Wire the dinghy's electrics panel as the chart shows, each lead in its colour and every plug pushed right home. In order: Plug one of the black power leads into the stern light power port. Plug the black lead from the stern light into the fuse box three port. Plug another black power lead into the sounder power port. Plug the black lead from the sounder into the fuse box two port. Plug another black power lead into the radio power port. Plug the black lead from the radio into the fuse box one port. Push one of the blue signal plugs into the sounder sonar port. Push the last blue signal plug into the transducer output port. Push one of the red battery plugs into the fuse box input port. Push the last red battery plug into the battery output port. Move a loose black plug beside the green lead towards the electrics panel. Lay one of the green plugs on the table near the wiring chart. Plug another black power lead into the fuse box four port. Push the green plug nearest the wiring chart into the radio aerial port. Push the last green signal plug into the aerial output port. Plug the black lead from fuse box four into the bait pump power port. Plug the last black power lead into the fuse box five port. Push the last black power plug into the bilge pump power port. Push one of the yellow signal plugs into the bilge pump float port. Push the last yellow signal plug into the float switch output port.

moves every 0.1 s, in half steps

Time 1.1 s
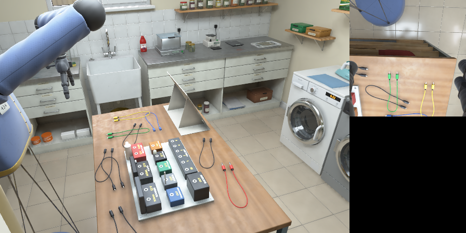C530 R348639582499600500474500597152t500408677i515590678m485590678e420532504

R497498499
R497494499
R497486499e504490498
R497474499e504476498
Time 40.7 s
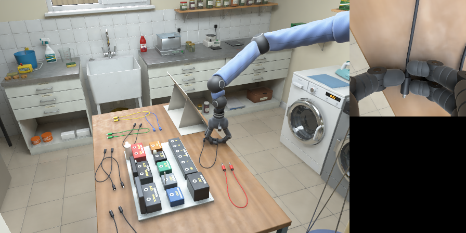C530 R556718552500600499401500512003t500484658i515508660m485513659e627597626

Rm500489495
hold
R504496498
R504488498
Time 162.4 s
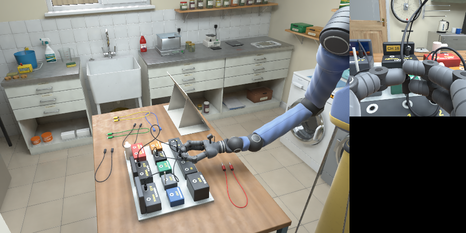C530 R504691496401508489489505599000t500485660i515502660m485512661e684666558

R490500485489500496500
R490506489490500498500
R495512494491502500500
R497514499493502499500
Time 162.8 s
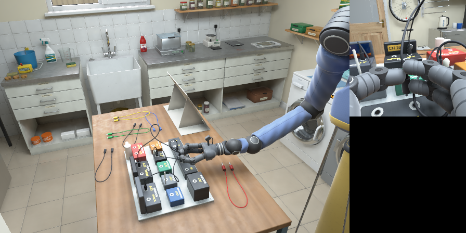C530 R502694494401508489490512599000t500485660i515502660m485512661e682668555

R501512502496500500500
R504508505
R506502508
R507498510t500510494i500495497m500491496
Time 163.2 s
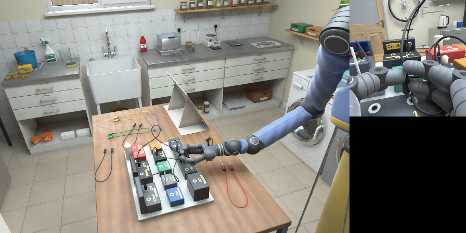C530 R502695495401508489490514599000t500485660i515502660m485512661e683668555

R507498510t500511493i500494496m500490495e500490513
R506500508t500512492i500493495m500489494
R506500508t500514492i500492495m500488494
Rt500515490i500491494m500487493
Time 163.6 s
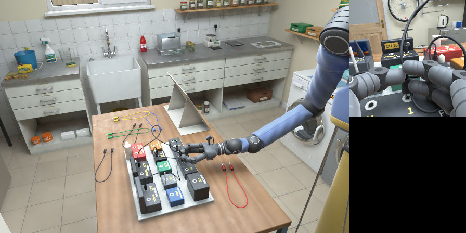C530 R504695497401508489490514599000t500485660i515502659m485512661e684666556

Ri500490494m500486493
Rt500516490
hold
hold
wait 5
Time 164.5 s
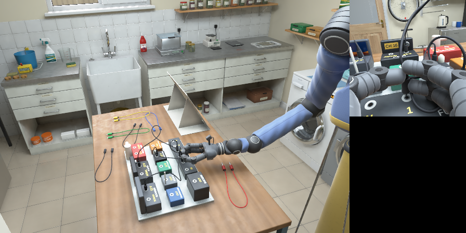C530 R504695497401508489490514599000t500485660i515501660m485512661e684666556

hold
R505498502
R508498503
R505500502502500499500
R502502499504500500500t500513492i500493495m500488494
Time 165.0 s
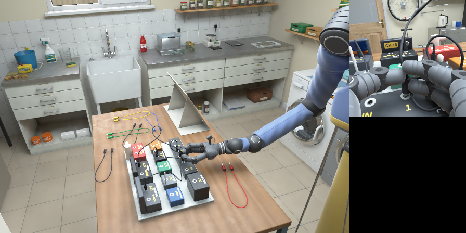C530 R504695498401509489490513599000t500485660i515501660m485511661e685666557

R501504497505500502500t500511493i500495496m500490495
R501504497504500500500t500512493i500494496
R500504496506498499500t500514491i500492495m500488494
R500504496508498498500t500515490i500491494m500487493
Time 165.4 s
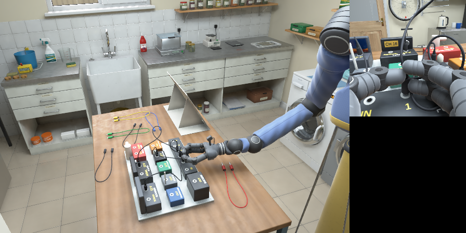C530 R504696497401509489490509599000t500485660i515502660m485511661e684666557

R501506497508500498500t500516489i500490493m500486492
R501508497506500499500
R501510497506500499500
R501512497507500496500
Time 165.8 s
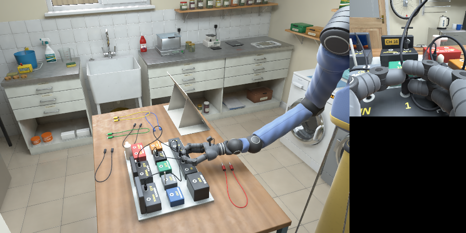C530 R504697497401510489489504599000t500485660i515501660m485511661e684666558

R501514497507498496500
R501512497507498496500
hold
hold
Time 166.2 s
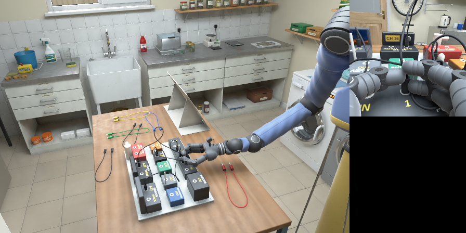C530 R504697497401513489489501599000t500485660i515502660m485511661e683665559

hold
hold
hold
hold
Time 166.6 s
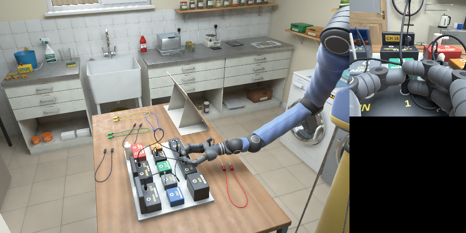C530 R504697497401513489489501599000t500485660i515502660m485511661e683665559

hold
hold
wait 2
R502504499t500514491i500493495m500489494
R502498499t500505495i500504498m500497496
